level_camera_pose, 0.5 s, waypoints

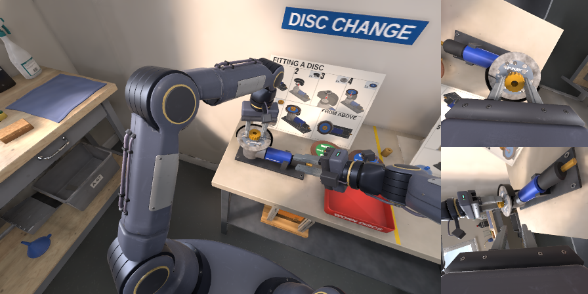R 234 459 315, -65 49 58, 37 87 -31, 30. L 123 486 464, 0 100 0, -100 0 8, 43. Camera 623, 0 77 63, 100 0 0
R558615329435549558537587469030 L531622366500600500400500508043

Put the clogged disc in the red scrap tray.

R548621336434518573513598487030 L530621366499600500450500413032
